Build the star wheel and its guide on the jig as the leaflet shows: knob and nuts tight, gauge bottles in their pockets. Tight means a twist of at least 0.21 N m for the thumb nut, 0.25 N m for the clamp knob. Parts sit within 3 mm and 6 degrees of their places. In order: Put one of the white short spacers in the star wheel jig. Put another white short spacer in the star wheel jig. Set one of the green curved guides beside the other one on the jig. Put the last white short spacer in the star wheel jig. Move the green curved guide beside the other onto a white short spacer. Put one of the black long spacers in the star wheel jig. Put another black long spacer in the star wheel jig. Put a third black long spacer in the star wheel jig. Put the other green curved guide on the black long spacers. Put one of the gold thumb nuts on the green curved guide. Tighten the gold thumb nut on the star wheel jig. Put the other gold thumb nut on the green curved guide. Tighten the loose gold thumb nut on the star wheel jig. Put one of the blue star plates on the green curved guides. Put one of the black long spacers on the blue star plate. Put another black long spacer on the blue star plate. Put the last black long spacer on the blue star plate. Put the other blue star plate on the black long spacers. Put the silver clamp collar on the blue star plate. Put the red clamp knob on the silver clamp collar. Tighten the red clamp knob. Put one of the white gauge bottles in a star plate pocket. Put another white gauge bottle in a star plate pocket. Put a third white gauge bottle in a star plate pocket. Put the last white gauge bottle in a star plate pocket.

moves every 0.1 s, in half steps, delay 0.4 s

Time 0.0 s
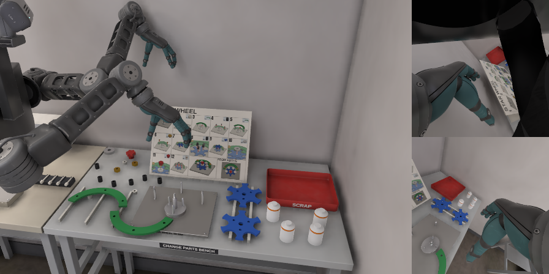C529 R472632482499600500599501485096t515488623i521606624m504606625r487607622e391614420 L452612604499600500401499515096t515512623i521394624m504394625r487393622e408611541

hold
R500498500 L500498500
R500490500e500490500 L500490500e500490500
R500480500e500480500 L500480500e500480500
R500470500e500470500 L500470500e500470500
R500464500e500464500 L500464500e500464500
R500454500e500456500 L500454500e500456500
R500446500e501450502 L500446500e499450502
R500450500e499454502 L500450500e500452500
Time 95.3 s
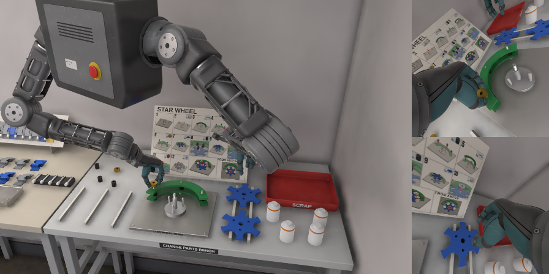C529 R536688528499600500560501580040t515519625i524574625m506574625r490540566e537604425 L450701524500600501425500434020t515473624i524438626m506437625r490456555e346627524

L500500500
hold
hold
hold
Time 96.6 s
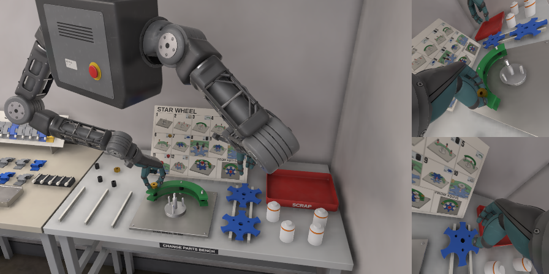C529 R536688528499600500560501580040t515519625i524574625m506574625r490540566e537604425 L451703524500600501408500460021t515473624i524437626m506437625r490456555e344628537

Lt500513500i499482499m500484500r500501505
Li499489499r500501505
Lr500501506
hold
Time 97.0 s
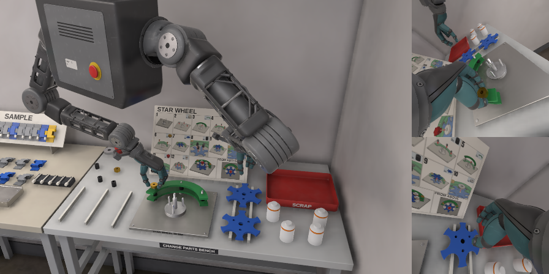C529 R536688528499600500560501580040t515519625i524574625m506574625r490540566e537604425 L451703525500600501400500509027t515476625i524433626m506434625r490456555e346629560

L504500501r500501504
L530502513r500501502
L557502525499500502500
L568500516
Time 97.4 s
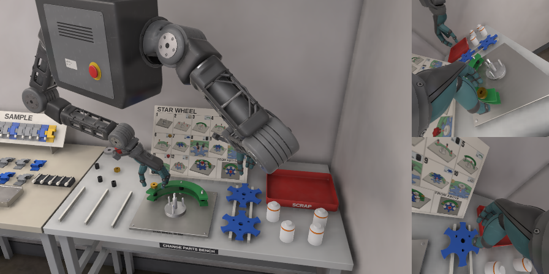C529 R536688528499600500560501580040t515519625i524574625m506574625r490540566e537604425 L450703524500600500400500509056t515489625i523417625m506418625r490458562e346629561

L557500492e551524497
L527500464t502497500
L499500454
L469500457t506498500
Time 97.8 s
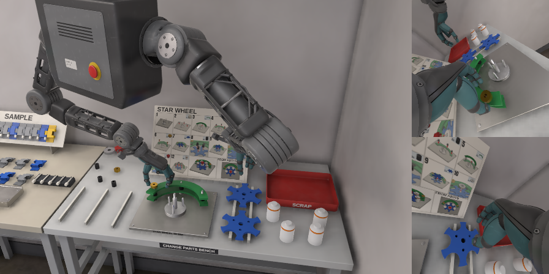C529 R536688528499600500560501580040t515519625i524574625m506574625r490540566e537604425 L456703527500600500400500509057t515490625i523418625m506418625r490460566e351631562

L448502472t509504500
L444506504t507509500
L459506534t502514501
L496502547t498510500
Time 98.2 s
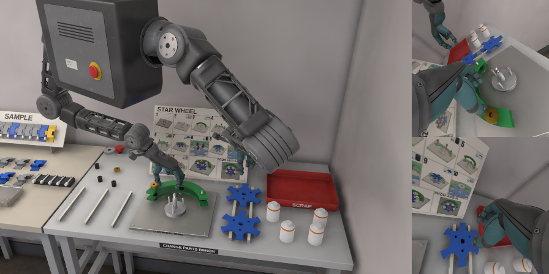C529 R536688528499600500560501580040t515519625i524574625m506574625r490540566e537604425 L464703523500600500400500510052t509484624i523418625m506418625r490460566e358635559

L530500540t497505500
L545500516t496499500
L548498492
L529500467t500492500
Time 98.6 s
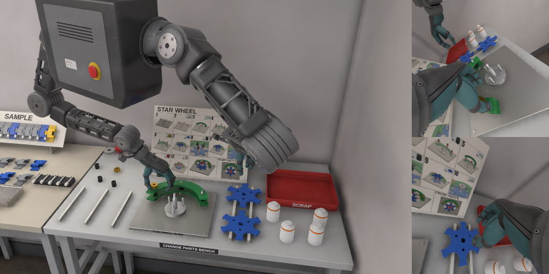C529 R536688528499600500560501580040t515519625i524574625m506574625r490540566e537604425 L455703523499600500400499509056t520488624i523418625m506418625r490460566e351632560

L502500452t503492501
L470502455t506495501
L447504469t508500501
L443506502t508508501
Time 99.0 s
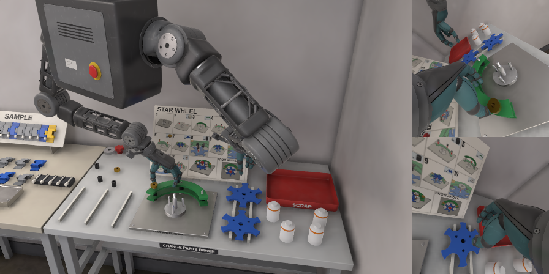C529 R536688528499600500560501580040t515519625i524574625m506574625r490540566e537604425 L462703527499600500400499509063t512495624i523418625m506418625r490460566e357634562

L455508530t504514501
L492506548t498515501e495490536
L526502545t494510500
L548500521t494503500
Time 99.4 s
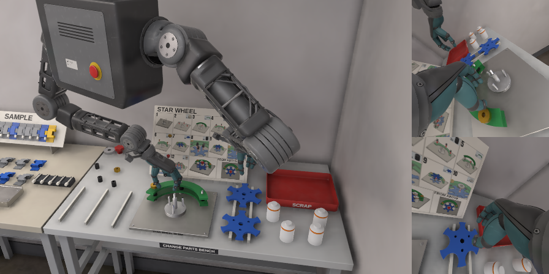C529 R537688527499600500560501580040t515519625i524574625m506574625r490540566e537604425 L459703519500600499400500510043t518476624i523418625m506418625r490460566e352633558

L550498492t495498500
L529498467t498495500
L502500452t503492500
L470502455t506493500
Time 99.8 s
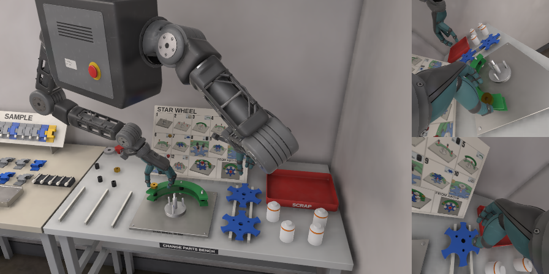C529 R536688528499600500560501580040t515519625i524574625m506574625r490540566e537604425 L458704528499600500400499509064t518496624i523418625m506418625r490460566e355633563

L445502467t512497501
L435504493t514505502
L434510520t514516503
L452512529t507526503
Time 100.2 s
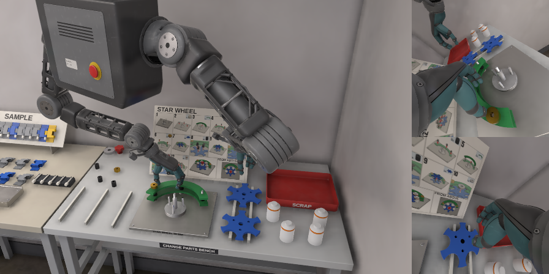C529 R536688528499600500560501580040t515519625i524574625m506574625r490540566e537604425 L464703524500600501400500510058t505490623i523418625m506418625r490460566e358635560

L472510525t496530503
Lt494512500
Lt493499500
Lt494494500
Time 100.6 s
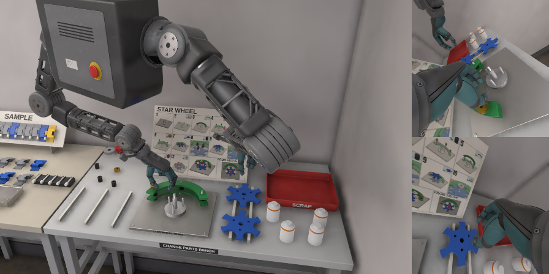C529 R537688527499600500560501580040t515519625i524574625m506574625r490540566e537604425 L456702521500600499400501510035t525468621i523418625m506418625r490460566e350631560

hold
L513500504t499497500
L537498515
L555498519
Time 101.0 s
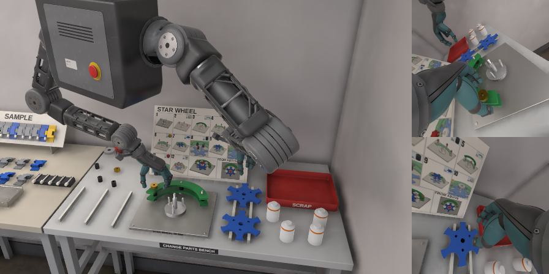C529 R536688528499600500560501580040t515519625i524574625m506574625r490540566e537604425 L452704524499600500400499509062t518494624i523418625m506418625r490460566e348630561

L557498505
L544498480t501494500
L519498458t503492500
L487500452t506493500e494502479
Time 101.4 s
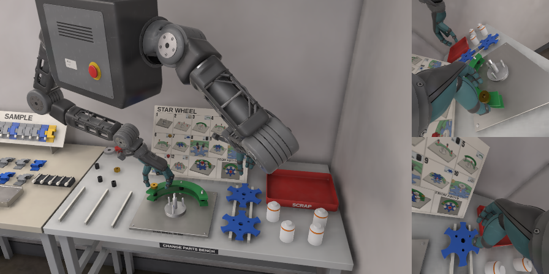C529 R536688528499600500560501580040t515519625i524574625m506574625r490540566e537604425 L455704526499600500400499509057t515490624i523418625m506418625r490460566e351631562

L458502465500500500500t508498500e470490489
L447504488t508504501
L453504517t505510501
L478504539t499512501
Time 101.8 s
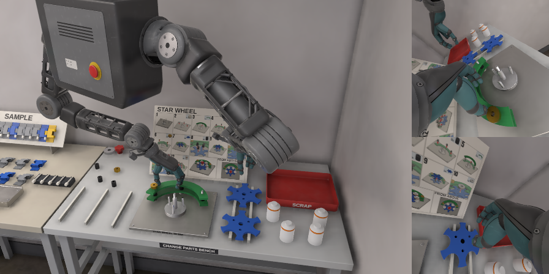C529 R536688528499600500560501580040t515519625i524574625m506574625r490540566e537604425 L464703524500600500400500509055t509487624i523418625m506418625r490460566e358635559

L512502545t496509500
L536500532t493504500
L550498509t492498500
L544498484t494492500
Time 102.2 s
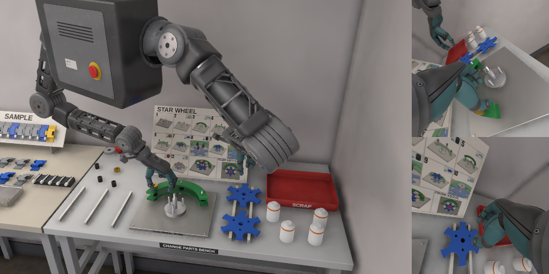C529 R536688527499600500560501580040t515519625i524574625m506574625r490540566e537604425 L456703521499600500400499510050t522483624i523418625m506418625r490460566e352632559

L523496459t500489500
L489498453t505489501
L459500463t509493501
L447502482t512501502
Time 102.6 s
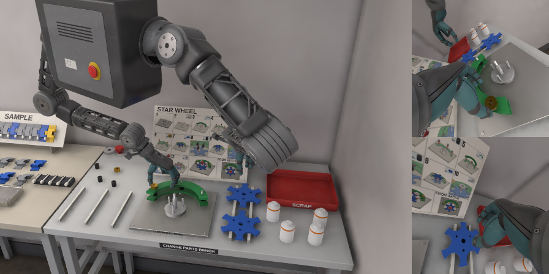C529 R536688528499600500560501580040t515519625i524574625m506574625r490540566e537604425 L460704527499600501400499509067t513499624i523418625m506418625r490460566e356633562

L450506512t510510502
L471508535t506518502
L503508547t498521501
L532504539t494517500
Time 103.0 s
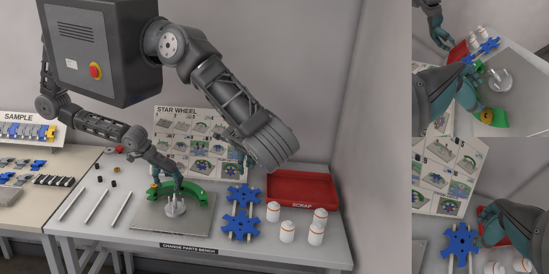C529 R537688528499600500560501580040t515519625i524574625m506574625r490540566e537604425 L462703521500600500401500510044t509477623i523418625m506418625r490460566e356634558

L551500517t489507500e541516510
L545498488t488496500
L529494467t490487500
L504494453t498482500
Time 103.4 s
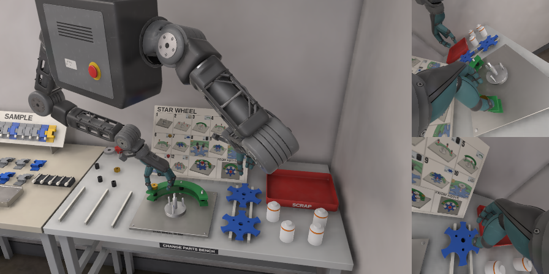C529 R536688527499600500560501580040t515519625i524574625m506574625r490540566e537604425 L456704524499600499400499509058t527490624i523418625m506418625r490460566e352632561

L470498455t508485501
L451500475t515489502
L452502498t518497503
L473504515t521505503
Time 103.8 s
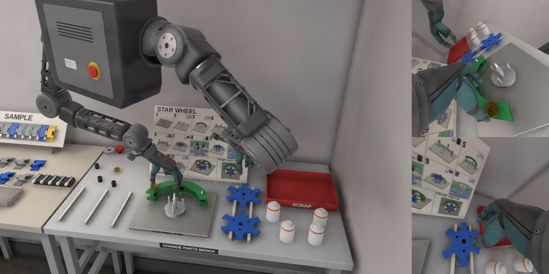C529 R536688528499600500560501580040t515519625i524574625m506574625r490540566e537604425 L463704525499600501400499510069t505501623i523418625m506418625r490460566e358634561

L499506523t520511503
L523506515t521514503
L540502493t520512501
L535502473t516508500
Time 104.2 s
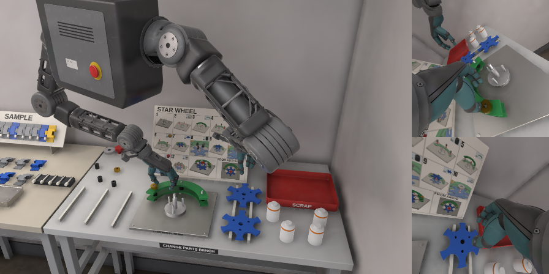C529 R537688528499600500560501580040t515519625i524574625m506574625r490540566e537604425 L458703524500600501401500511042t500475621i523418625m506418625r490460566e353632561

L514500452
L485500445t515499500
L457500449t518498500
L441502466t523501500e456482495
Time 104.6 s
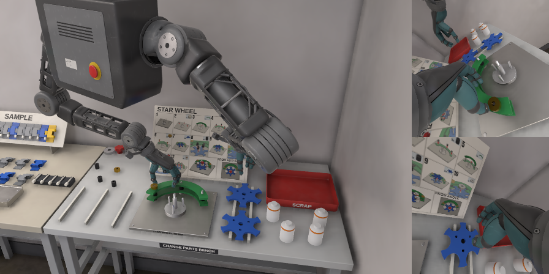C529 R536688528499600500560501580040t515519625i524574625m506574625r490540566e537604425 L461704528499600501401499510059t515491624i523418625m506418625r490460566e356633563

L433502486t527507501
L439504496t528517501
L453506490t526527502
Lt524535502
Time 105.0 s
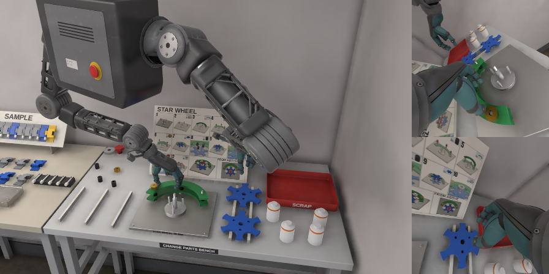C529 R537688529499600500560501580040t515519625i524574625m506574625r490540566e537604425 L462703524501600503401500511051t506483623i523418625m506418625r490460566e356634560

Lt524535500
Lt503510499
L503498505t485494501
Lt486489502
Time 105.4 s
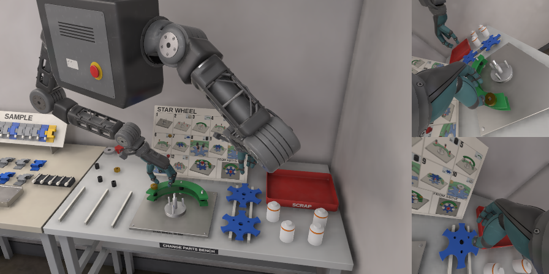C529 R537688529499600500560500580040t515519625i524574625m506574625r490540566e537604425 L456702527502600502401501511037t512469622i523418625m506418625r490460566e350630563

Lt488490500
Lt494495500i500505500m500504500
L488500498t496495500m500505500
L476498497t499495500i500505500m500505500
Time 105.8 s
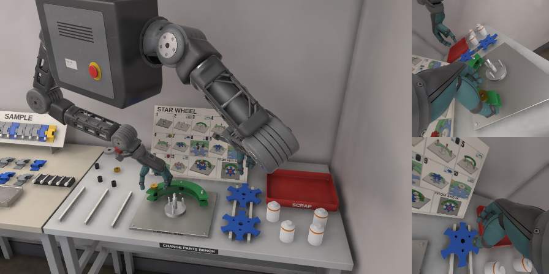C529 R536688528499600500560501580040t515519625i524574625m506574625r490540566e537604425 L452704524500600500400500510066t527498624i523418625m506418625r490460566e349630562

L478500498498500499500t500495500i500505500m500505500
L492500500t500496500m500505500
Lt500496500i500504500m500505500
Lt500496500i500504500m500505500
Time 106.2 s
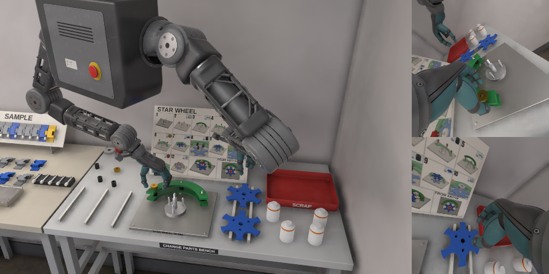C529 R536688528499600500560501580040t515519625i524574625m506574625r490540566e537604425 L452704524500600500400500510052t515488624i523421625m506421625r490460566e348630562

Lt500496500i500504500m500499500
L498500499t500496500i500504500
Lt500496500i500504500
Lt500496500i500499500
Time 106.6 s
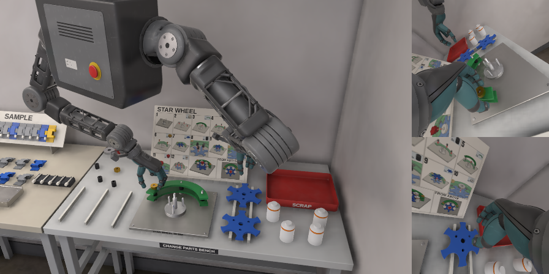C529 R536688528499600500560501580040t515519625i524574625m506574625r490540566e537604425 L449704523500600499400500509042t515483624i523426625m506427625r490460566e346628562

Lt500496500
Lt500496500i500499500
Lt500496500
Lt500496500
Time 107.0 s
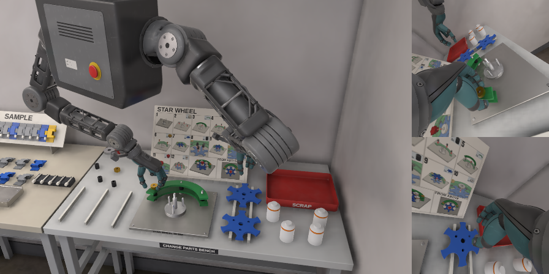C529 R536688528499600500560501580040t515519625i524574625m506574625r490540566e537604425 L449704523500600499400500510035t515478624i523430625m506426625r490460566e346628562

Lt499496500
Lt499496500
Lt500497500
Lt500497500
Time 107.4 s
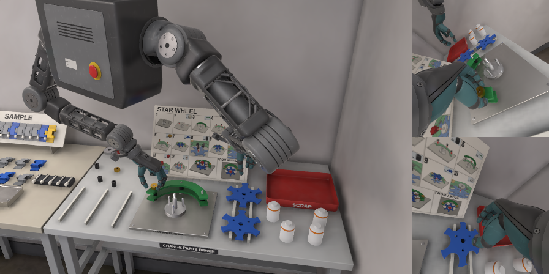C529 R536688528499600500560501580040t515519625i524574625m506574625r490540566e537604425 L449704523500600499400500510031t516473624i523429625m506426625r490460566e346628562

Lt500497500
Lt500497500
Lt500497500
L500500500500502500500t500497500
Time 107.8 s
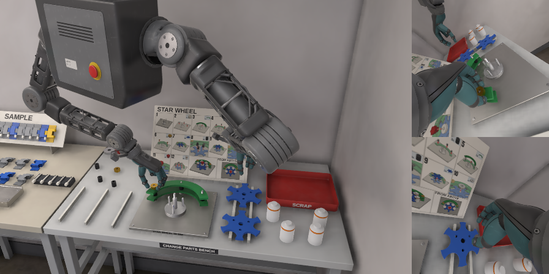C529 R536688528499600500560501580040t515519625i524574625m506574625r490540566e537604425 L449704523500600499400500510027t515469624i523429625m506426625r490460566e346628562

L505500506502518501500t500497499i500502500m500502500
L507500511502536501500t501486495i499508499m500508498r500500498
L509502511500544500500t502480492i499510498m500510497r500500497
L508500509500548500500t501477490i499511497m500510497r500500497
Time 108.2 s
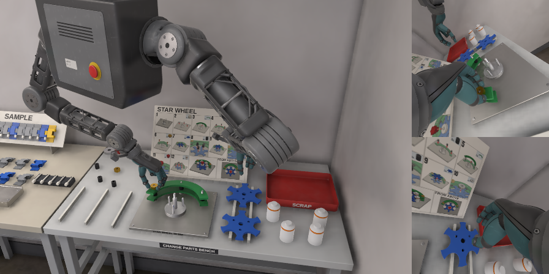C529 R536688528499600500560501580040t515519625i524574625m506574625r490540566e537604425 L449704523500600499400500510023t515465625i523429625m506426625r490460566e346628562

L506500508500548500500t499474488i499512496m500510496r500500497
L508500509500548500500t499472486i498513496m500511496r500500497
L508498507500548500500t499469485i498514496m500513496r500500497
L508498507501548498500t499470485r500500497
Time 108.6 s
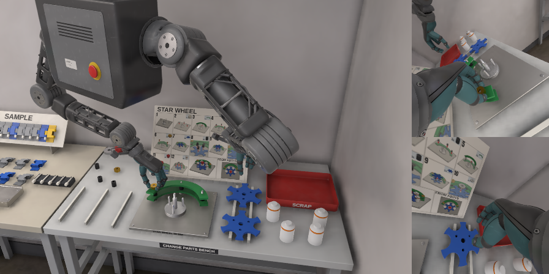C529 R536688528499600500560501580040t515519625i524574625m506574625r490540566e537604425 L449704524499600500406499534019t518464624i523432625m506429624r490460563e353627576

L509498505499548498500t498470485r500499497
L509500505498548499500
L511500505500548500500
L511498503500548500500m500513495r500499499
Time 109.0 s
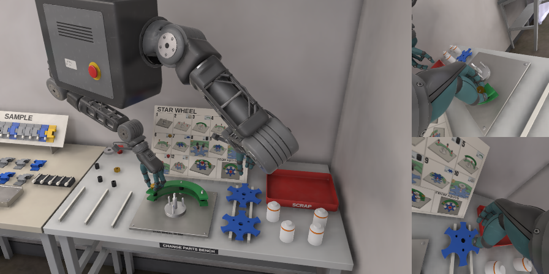C529 R536688528499600500560501580040t515519625i524574625m506574625r490540566e537604425 L449704525499600500421499561018t519463624i524432625m506429624r490460560e361625587

L510498503500548500500
L510498501500548500500e575478529
L510498501500548500500t497471485r499499499
L510498501500548500500
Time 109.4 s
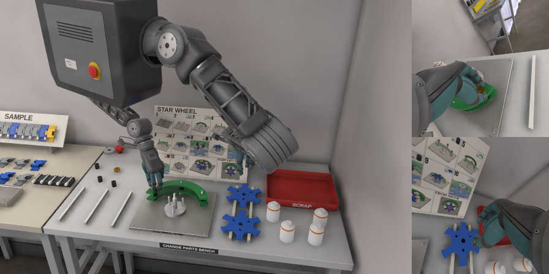C529 R536688528499600500560501580040t515519625i524574625m506574625r490540566e537604425 L450704525500600500446500584017t519463624i524432625m506429625r490459557e374621598

L511498499498548499500
L511498499498548499500
L511498497500548500500
L511498497500548500500t496471486m500514495
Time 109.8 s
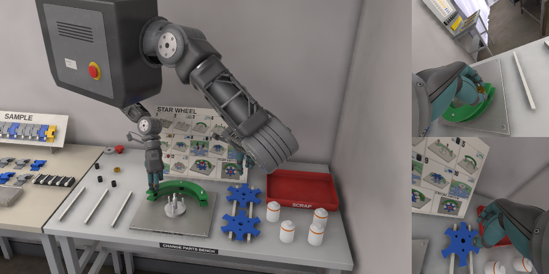C529 R536688528499600500560501580040t515519625i524574625m506574625r490540566e537604425 L450704526500600500483500598017t518463623i524432625m506429624r490457556e392616604

L510498495501548498500
L510498495501546498500
L510498495500530500500
L507498496498512499500
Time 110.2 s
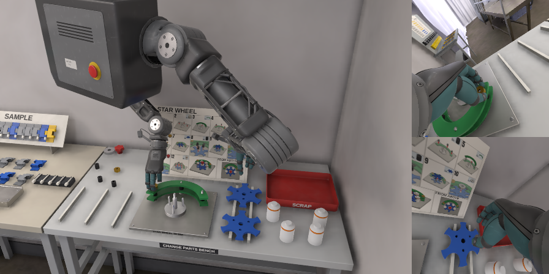C529 R536688528499600500560501580040t515519625i524574625m506574625r490540566e537604425 L451704526499600500513500599017t518462623i524432625m506429624r489457556e400615604

hold
Lt495472485
hold
L508498494500504500500
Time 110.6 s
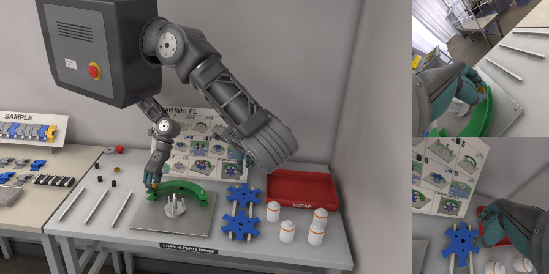C529 R536688528499600500560501580040t515519625i524574625m506574625r490540566e537604425 L451704526499600500542500591017t518463623i524432625m506429624r489457556e409614601

L508498494500510500500
L508498494501512498500t494472486
L508498494499512498500
L508498494499512498500
